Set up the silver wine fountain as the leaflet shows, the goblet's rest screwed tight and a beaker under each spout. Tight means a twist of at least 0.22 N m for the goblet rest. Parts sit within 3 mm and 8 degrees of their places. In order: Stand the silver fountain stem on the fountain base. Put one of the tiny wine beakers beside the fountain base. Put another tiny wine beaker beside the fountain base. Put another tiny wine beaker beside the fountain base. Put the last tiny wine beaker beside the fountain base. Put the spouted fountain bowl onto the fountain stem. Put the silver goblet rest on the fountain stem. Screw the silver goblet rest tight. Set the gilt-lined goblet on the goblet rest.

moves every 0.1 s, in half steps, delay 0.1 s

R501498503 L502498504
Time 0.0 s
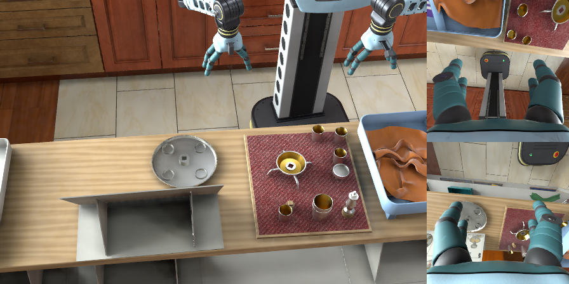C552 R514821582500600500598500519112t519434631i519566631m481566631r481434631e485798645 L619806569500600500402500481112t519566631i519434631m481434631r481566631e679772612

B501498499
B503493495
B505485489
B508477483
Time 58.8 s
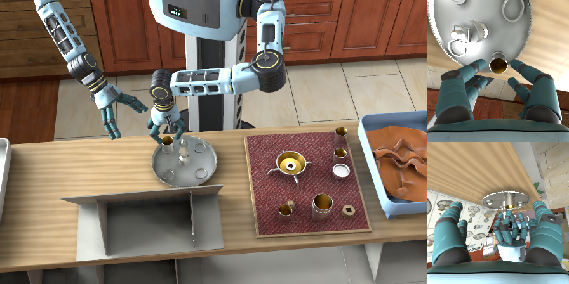C552 R437854553559571460556500583112t519434631i519566631m481566631r481434631e373773631 L467860546500600500405500470039t519528631i519473631m481472631r481527631e542790546

L560488520
L584482527
L592480530
L594480531
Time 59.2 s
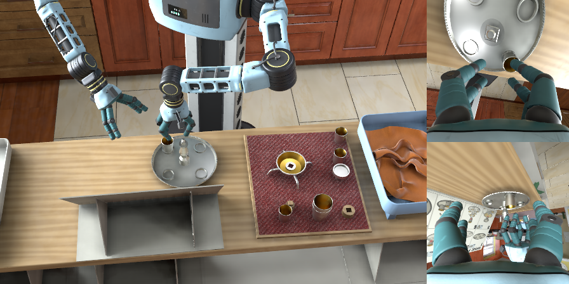C552 R437854553559571460556500583112t519434631i519566631m481566631r481434631e373773631 L476858549500600500405500470039t519528631i519473631m481472631r481527631e550789546

L595480529501504498500
L601484519501516498500
L610490508501530498500
L618494498501542498500
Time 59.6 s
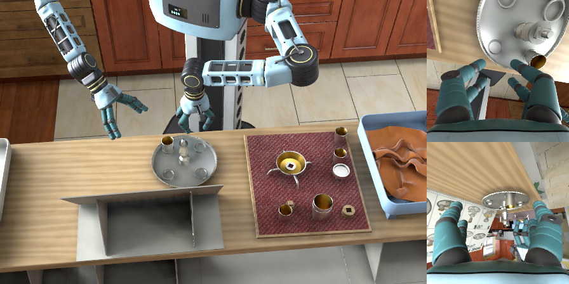C552 R437854553559571460556500583112t519434631i519566631m481566631r481434631e373773631 L492855553500600499403500474039t519528631i519473631m481472631r481527631e565787549

L621496493501548498500
L622496494501550498500
L622496494501550498500
L622496494501550498500
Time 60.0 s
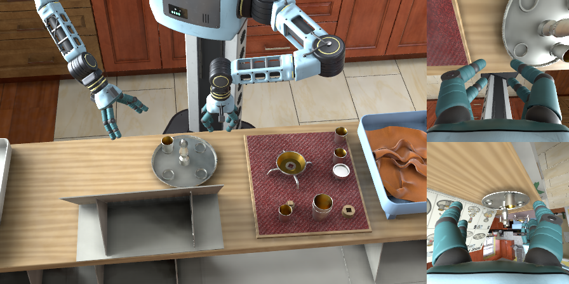C552 R437854553559571460556500583112t519434631i519566631m481566631r481434631e373773631 L511854552499600500400499500039t519528631i519473631m481473631r481527631e584787558

L622496494499550497500
L623498493499550497500
L622498492499550497500
L622500492501548498500
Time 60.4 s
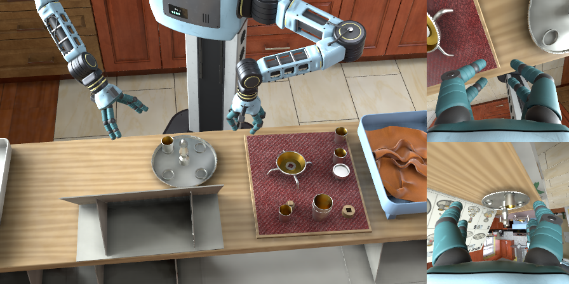C552 R437854553559571460556500583112t519434631i519566631m481566631r481434631e373773631 L529854551499600499403500524039t519528631i519473631m481473631r481527631e601788575

L622500494501548498500
L619502499501548498500e541510614
L614502505499546497500e533512608
L610504510499546497500e523514605
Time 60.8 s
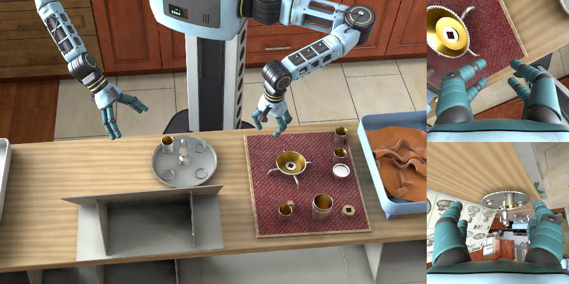C552 R437854553559571460556500583112t519434631i519566631m481566631r481434631e373773631 L551854550499600500415499553039t519528631i519473631m481473631r481527631e610789594

L609504512499544497500
L609506512501544498500
L609506512500544500500
L609506512500544500500
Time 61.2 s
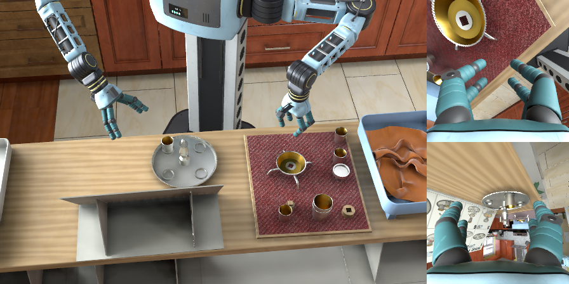C552 R437854553559571460556500583112t519434631i519566631m481566631r481434631e373773631 L568855551500600500431500572039t519528631i519473631m481473631r481527631e614791611

L609506512498544499500e495502570
L609504512499544497500
L610506510499544497500
L610506510499544497500
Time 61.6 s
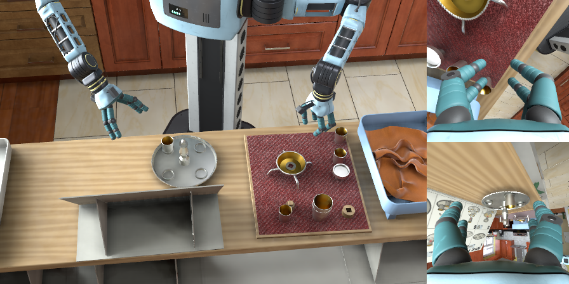C552 R437854553559571460556500583112t519434631i519566631m481566631r481434631e373773631 L586856553499600500451500587039t519528631i519473631m481473631r481527631e613791623

L606506510499542497500e494500534
L583510510499530497500
L558516509
L539520509
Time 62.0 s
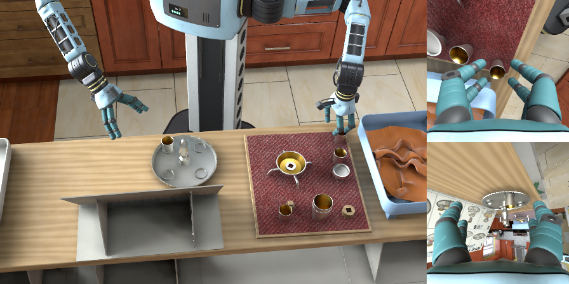C552 R437854553559571460556500583112t519434631i519566631m481566631r481434631e373773631 L603857554499600499471500596039t519528631i519473631m481473631r481527631e612791630

L528520508
L519514507500500500500
hold
hold
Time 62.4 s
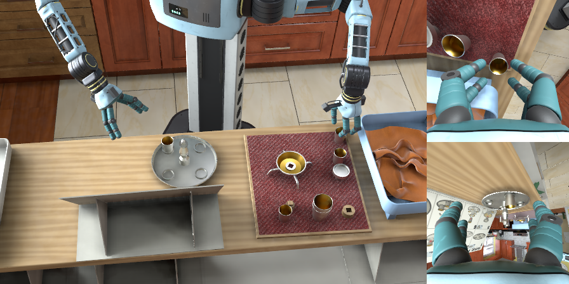C552 R437854553559571460556500583112t519434631i519566631m481566631r481434631e373773631 L607861555500600500472500596039t519528631i519473631m481473631r481527631e612791630

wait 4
L496498502
hold
hold
hold
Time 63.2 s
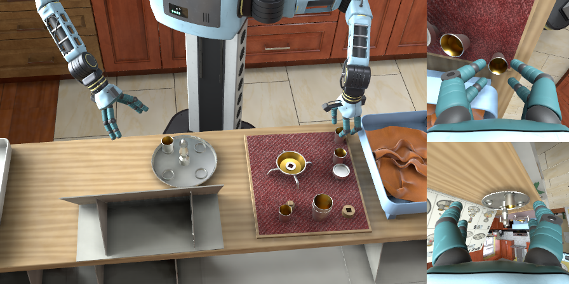C552 R437854553559571460556500583112t519434631i519566631m481566631r481434631e373773631 L607861555500600500472500596039t519528631i519473631m481473631r481527631e612790631

hold
L499508502t500499500i500503499m500502500r500497499
L498518503t500495499i500508498m500508499r500491498
L496524502t500499500i500503499m500502500r500497499
L496526502t500495499i500508498m500507498r500492498
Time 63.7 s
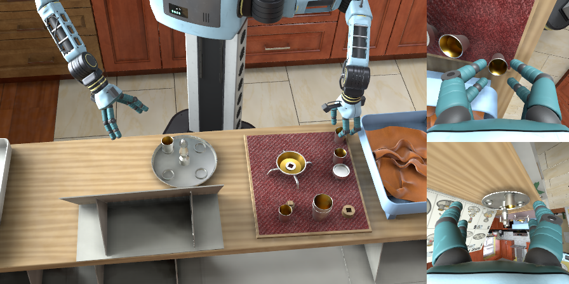C552 R437854553559571460556500583112t519434631i519566631m481566631r481434631e373773631 L607862555500600500472500596035t519526631i519475630m481474631r481524631e612790630

L496526502t500499500i500501500m500501500r500499500
L499526502t500495499i500507499m500507499r500494499
L499518502t500501501i500496502m500497502r500505502
Li500495501m500496501
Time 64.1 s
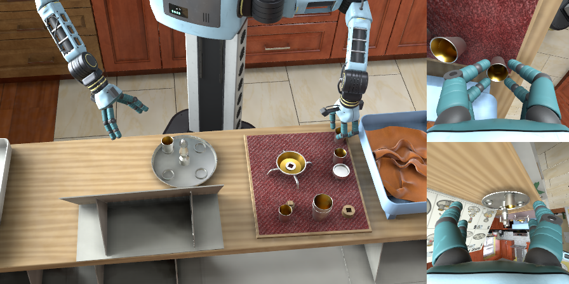C552 R437854553559571460556500583112t519434631i519566631m481566631r481434631e373773631 L607867555500600500472500596027t519523630i519480629m481479630r481519630e612790629

Li500493501r500507501
Li500497500r500503500
hold
hold
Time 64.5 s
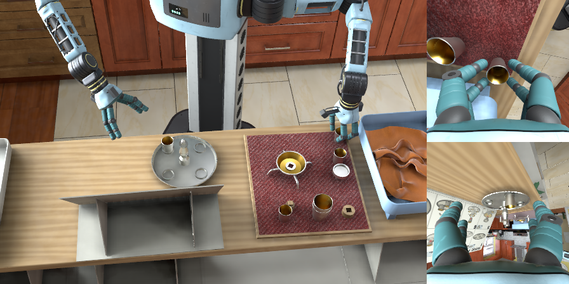C552 R437854553559571460556500583112t519434631i519566631m481566631r481434631e373773631 L607868555500600500472500596033t519524631i519475631m481475631r481525631e612790629

Lt500495500i500504500m500504500r500495500
hold
Lt500495500m500504500
Lt500495500i500504500m500504500r500495500
Lt500495500m500504500r500495500
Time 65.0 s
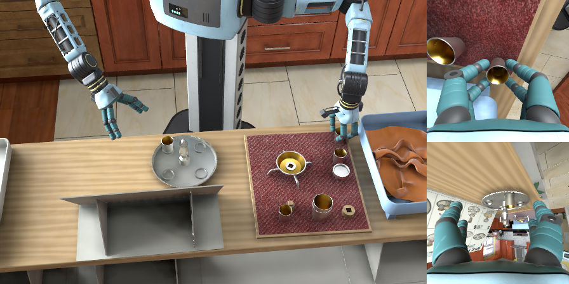C552 R437854553559571460556500583112t519434631i519566631m481566631r481434631e373773631 L607868555500600500472500596024t519519631i519479631m481479631r481520631e612790629

Lt500495500i500504500m500504500r500495500
Lt500495500i500504500m500504500r500495500
Lt500499500i500501500m500501500r500498500
Lt500497498i500506498m500507498r500493497
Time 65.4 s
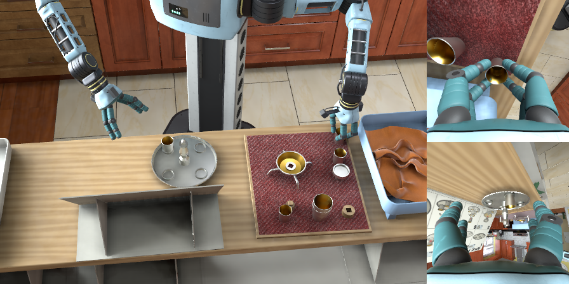C552 R437854553559571460556500583112t519434631i519566631m481566631r481434631e373773631 L607868555500600500472500596017t519514631i519481631m481482631r481516631e612790629

Lt500494497i500511496m500512496r500489495
Lt500493497i500513496m500513495r500487495
Li500511496r500490496
Lm500510496
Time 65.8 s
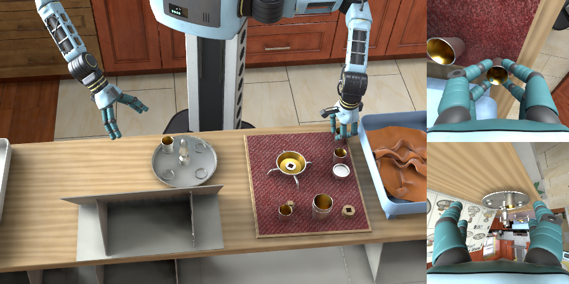C552 R437854553559571460556500583112t519434631i519566631m481566631r481434631e373773631 L607868555500600500472500596013t519513630i519484630m481485630r481514630e612790629

Li500509497
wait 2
L499490502e499508502
L499480502
L498472503
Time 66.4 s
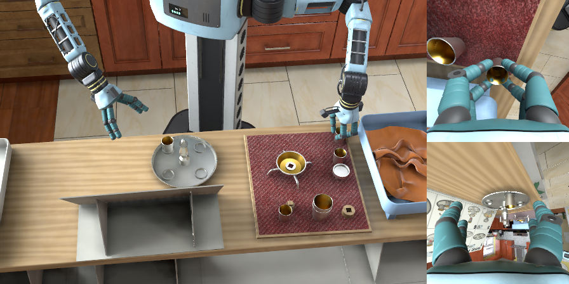C552 R437854553559571460556500583112t519434631i519566631m481566631r481434631e373773631 L607867555500600500472500596013t519513630i519484630m481485630r481514630e612791629

L501468503
L501468503501500498500
L499468502
L499478502
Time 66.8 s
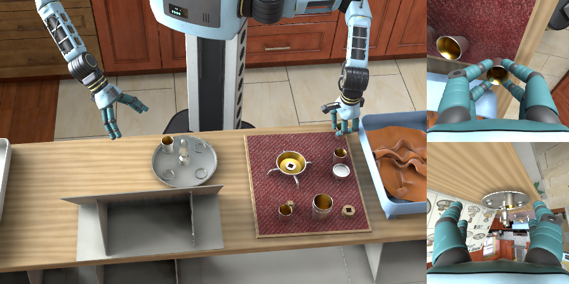C552 R437854553559571460556500583112t519434631i519566631m481566631r481434631e373773631 L607862555500600500472500596013t519513630i519484630m481485630r481514630e612791630

hold
hold
hold
L483484497
L466470491
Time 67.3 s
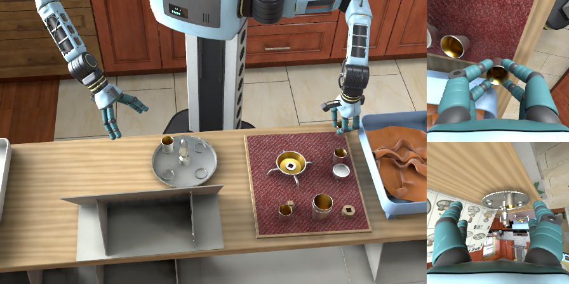C552 R437854553559571460556500583112t519434631i519566631m481566631r481434631e373773631 L607860555500600500472500596013t519513630i519484630m481485630r481514630e612790630

L453458486
L443458482e504504477
L426470476e507506462
L405482468500498500500e507506441
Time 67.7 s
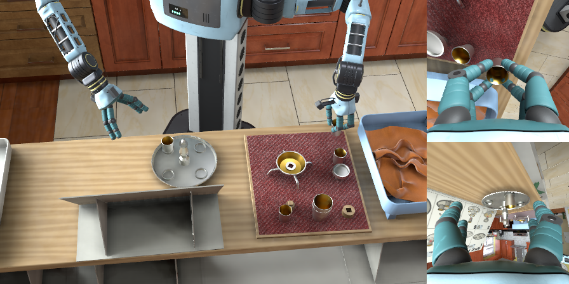C552 R437854553559571460556500583112t519434631i519566631m481566631r481434631e373773631 L600855553501600500472500596012t519513630i519484630m481485630r481514630e612790628

L391494465500496500500e508502425
L384496463e505498414
L381498461499496502500e499498404
L381498461499496502500e494498398
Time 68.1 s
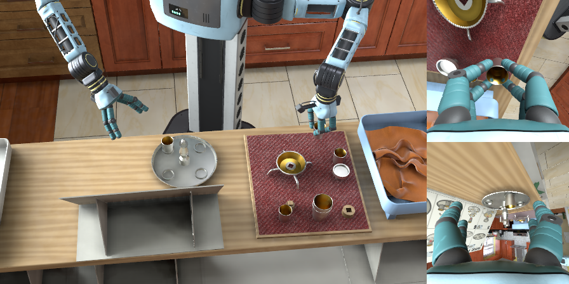C552 R437854553559571460556500583112t519434631i519566631m481566631r481434631e373773631 L584853547501600500470500596012t519513630i519484630m481485630r481514630e614790617

L382498459499496502500
L382496459499496502500
L382496459499496502500
L379498460499496502500
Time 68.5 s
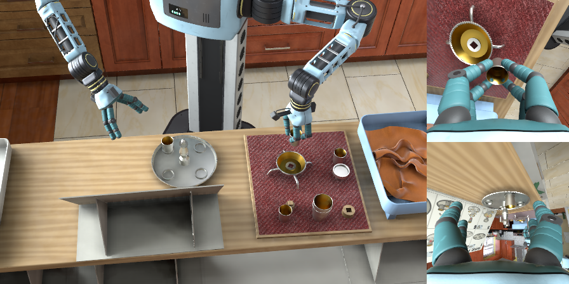C552 R437854553559571460556500583112t519434631i519566631m481566631r481434631e373773631 L565853540501600500468500595012t519513630i519484630m481485630r481514630e612790599

L378498462499496502500
L378496462499496502500t499494498i501509497m501509497r501491497
L379496460499496502500i501509497m501509497r501491497
L381496461499496502500i501510497m501509497r501491497
